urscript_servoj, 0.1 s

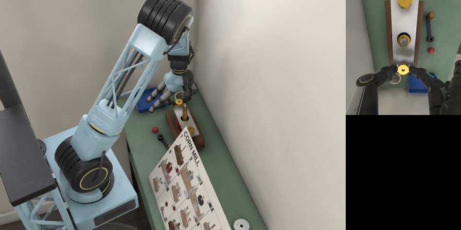R joints -5 35 30 120 -31 32 -110, 545 277 125, 1 1 -100, -97 22 0, 27, tips 0 -27 176, 30 125 157, 0 24 178, -30 121 160. Torso joints 541. Camera -52 -772 1482, 30 56 -77, 88 -48 -1
servoj([-0.0933, 0.6084, 0.5160, 2.0926, -0.5492, 0.5660, -1.9118])
rq_move(209)
set_thumb([0.000, -0.027, 0.176])
set_index([0.030, 0.125, 0.157])
set_middle([0.000, 0.024, 0.178])
set_ring([-0.030, 0.121, 0.160])
set_torso([0.541])

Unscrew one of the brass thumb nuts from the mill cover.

rq_move(238)
set_thumb([0.000, -0.020, 0.173])
set_index([0.030, 0.119, 0.162])
set_middle([0.000, 0.007, 0.172])
set_ring([-0.030, 0.121, 0.159])
